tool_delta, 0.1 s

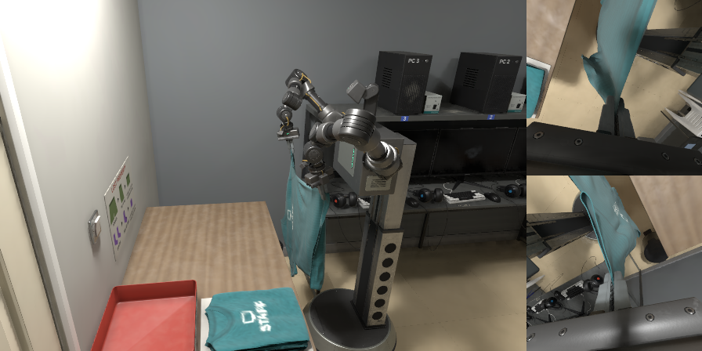R 167 610 1794, 24 97 4, -95 23 20, 3. L 270 642 1308, 31 95 5, 87 -30 40, 3. Base. Camera 1025, 1 39 92, 100 -2 0

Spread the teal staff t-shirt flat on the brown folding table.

R502505521500500500497 L502493520500500500497 B500500500
